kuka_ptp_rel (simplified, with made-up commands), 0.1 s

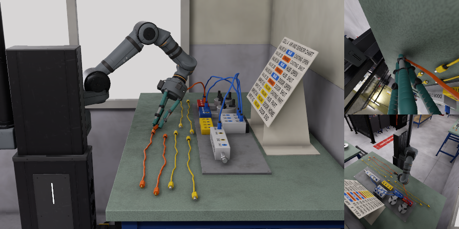R joints 49 19 43 95 -50 99 -140, 156 -367 886, -53 43 -73, 57 -46 -68, 18. Torso joints 684. Base. Camera -1540 -414 1444, 96 -1 -29, -1 -100 -1

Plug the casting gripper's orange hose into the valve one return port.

PTP_REL {A1 0.43, A2 -0.52, A3 -1.19, A4 -0.56, A5 -0.86, A6 2.20, A7 -1.51}
GRIP(0.0)
